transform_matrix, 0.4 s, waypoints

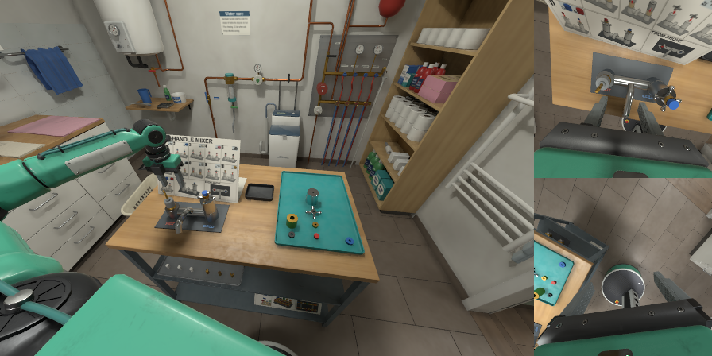R 420 -421 1142, 0 0 -100, -57 -82 0, 110. L 482 541 1022, 0 0 -100, 27 -96 0, 56. Base. Camera 133 30 1478, 71 26 -65, 35 -94 0
right matrix: 0.822 -0.570 0.002 0.420 -0.570 -0.822 0.002 -0.421 0.000 -0.003 -1.000 1.142; gripper: 0.110
left matrix: 0.963 0.271 0.003 0.482 0.271 -0.963 -0.003 0.541 0.002 0.003 -1.000 1.022; gripper: 0.056
base: 0.000 0.000 0.000

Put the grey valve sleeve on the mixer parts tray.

right matrix: 0.822 -0.570 0.002 0.420 -0.570 -0.822 0.002 -0.421 0.001 -0.003 -1.000 1.142
left matrix: 0.962 0.272 0.003 0.468 0.272 -0.962 0.002 0.593 0.003 -0.001 -1.000 1.006
